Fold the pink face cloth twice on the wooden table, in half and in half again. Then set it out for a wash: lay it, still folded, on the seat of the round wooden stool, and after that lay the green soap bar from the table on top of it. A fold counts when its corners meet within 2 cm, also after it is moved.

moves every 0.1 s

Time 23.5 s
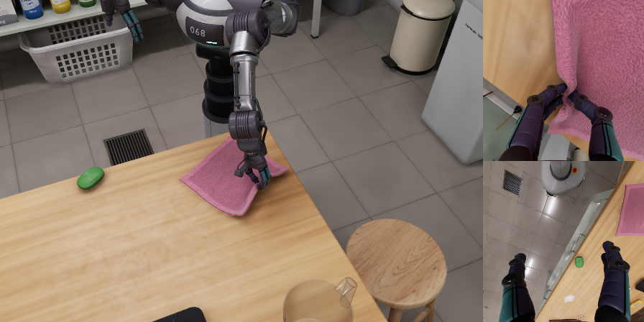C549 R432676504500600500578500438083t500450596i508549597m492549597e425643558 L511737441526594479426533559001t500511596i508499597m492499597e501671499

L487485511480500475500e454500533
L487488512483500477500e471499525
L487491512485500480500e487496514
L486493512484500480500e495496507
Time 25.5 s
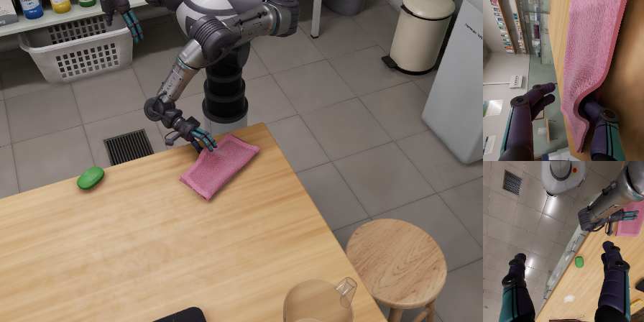C549 R432676504500600500578500438083t500450596i508549597m492549597e424643559 L481736465576526440480597516022t500517596i508484596m492484596e482684508

hold
L497498503t500502500i500498500m500498500
L489495509
L484491513499500502500t500503500i500497500m500497500e501499500
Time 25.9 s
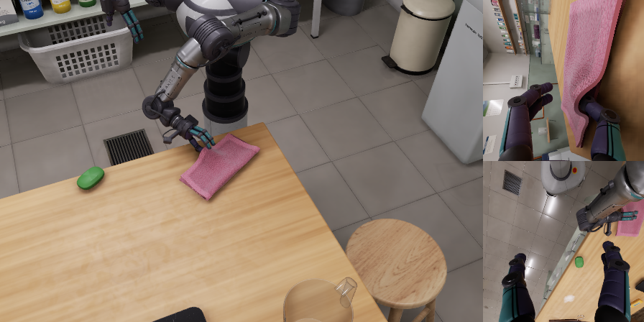C549 R432676504500600500578500438083t500450596i508549597m492549597e424643559 L478735467576526440480597516025t500519596i508482596m492482596e481684509

L485487513498498508500t500503500i500497500m500497500e505493497
L490485508497495517500t500502500e510484495
L496485503496491527500e517475492
L501488499495488533500i500500501m500501500e523472490
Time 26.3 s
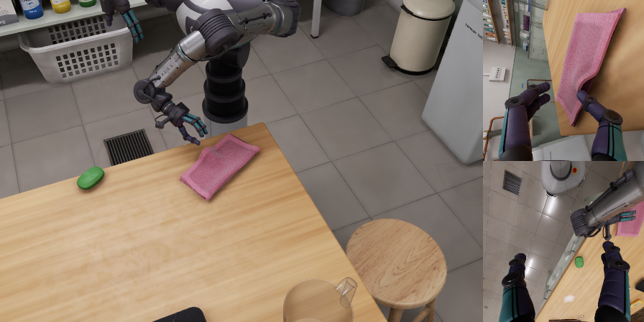C549 R432676504500600500578500438083t500450596i508549597m492549597e425643559 L474729471571542444456589510030t500521596i508480596m492480597e486678507

L504491497495486533500t500495499i500504499m500504499e526475489
L506494497497484532500t500498500i500502500m500502500e515469505
L507496496499481532500e501464524
L507497495499477532500t500495500i500504500m500504500e498471526
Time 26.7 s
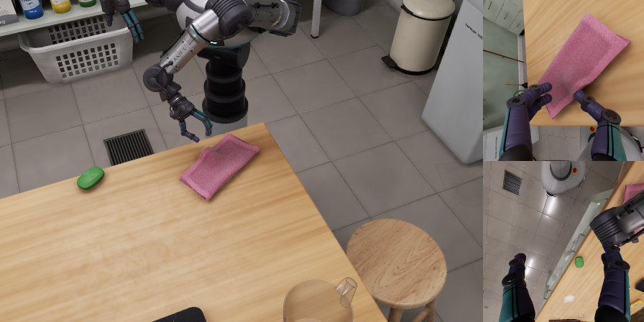C549 R432676504500600500578500438083t500450596i508549597m492549597e424643559 L476727470555571457419557490026t500519596i508481596m492482596e492664509

L507498493500475531500t500499500i500501500m500501500e504480515
L508500493502474529500t500497500i500504500m500504500e511486504
L508500493504473528500t500498500i500502500m500502500e516490495
L508501494506472527500t500493498i500505499m500505499e520493490
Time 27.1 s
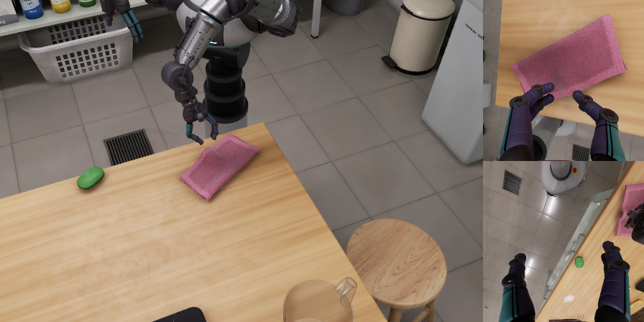C549 R432676504500600500578500438083t500450596i508549597m492549597e425643558 L479727467531592476412519456020t500516596i508485596m492485596e496657512

L508503494509472525500t500498500i500502500m500502500e522497487
L508506495510473522500t500497501i500504501m500503501e521502485
L506510496509478516500t500499500i500502500m500501500e515505487
L503511497507485511500t500501500i500500501m500500501e509506490
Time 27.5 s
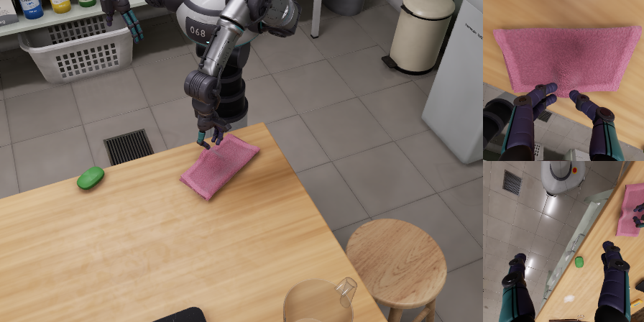C549 R432676504500600500578500438083t500450596i508549597m492549597e425643558 L482730465505600497433501426013t500512596i508488597m492488597e504658506

L501507499503493505500t500499500i500501500m500501500
L500502500501498501500t500496499i500504499m500504499
L500500501t500500501i500502500m500502500
Lt500499500i500502499m500502499
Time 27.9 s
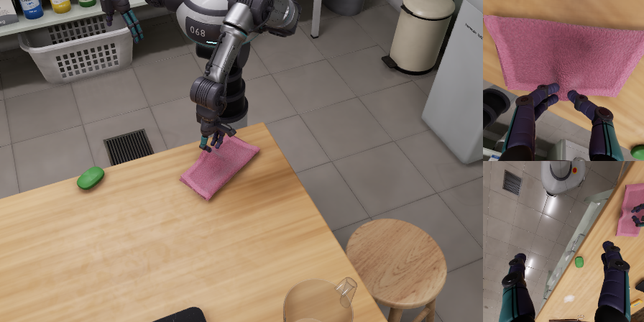C549 R432676504500600500578500438083t500450596i508549597m492549597e425643559 L482731464500600500438500422009t500510595i508490596m492490596e505659505

L500502501t500501501i500499500m500499500
L500511500
L500519500m500499501e492509497
L500519500e490509498
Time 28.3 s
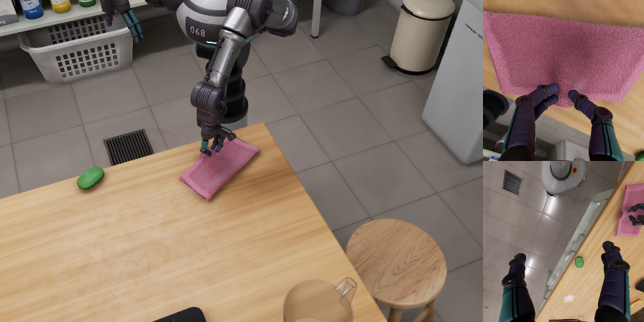C549 R432676504500600500578500438083t500450596i508549597m492549597e425643558 L482736464500600500438500422010t500511596i508490596m492490596e504661504

L500514501t500503500i500497500m500497500e493507498
Lt500506500i500494500m500494500e497503499
L500502500t500509500i500491500m500491500
L500500500t500511500i500489500m500489500
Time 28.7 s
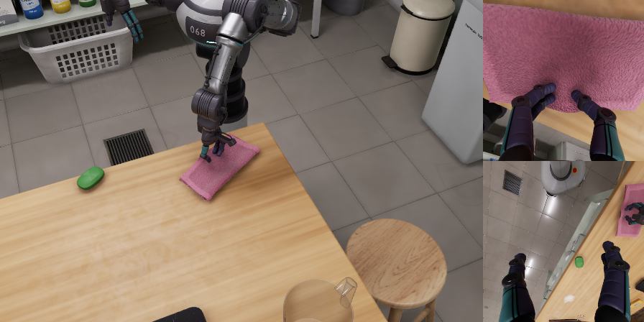C549 R432676504500600500578500438083t500450596i508549597m492549597e424643559 L482740464500600500438500422020t500516596i508485596m492485597e502663503

Lt500512500i500488500m500488500
Lt500512500i500488500m500488500
Lt500510500i500490500m500490500
hold
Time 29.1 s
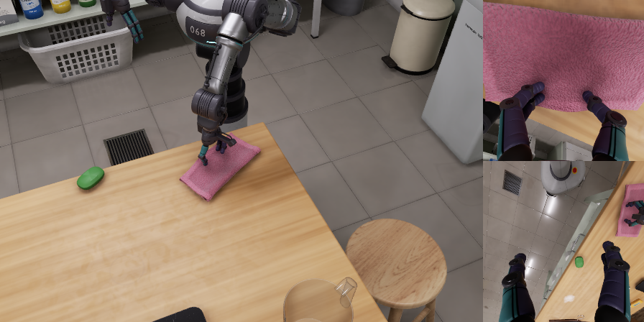C549 R432676504500600500578500438083t500450596i508549597m492549597e424643559 L482740465500600500438500422046t500529596i508472597m492472597e502663503

hold
hold
L501498499
L504493497e500497503
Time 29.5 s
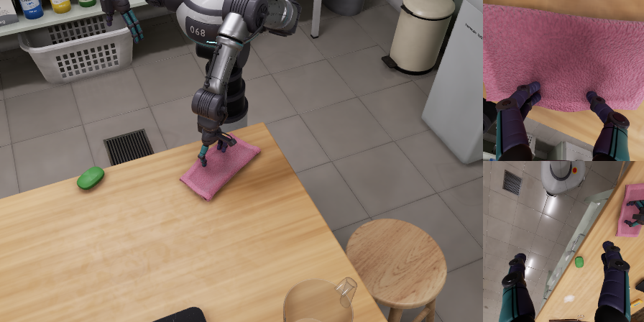C549 R432676504500600500578500438083t500450596i508549597m492549597e424643559 L482739464500600500438500422052t500532596i508469596m492469597e502663503

L507489495e500496504
L511492492e501498501
L513498490e502502497
L509500493e501502498
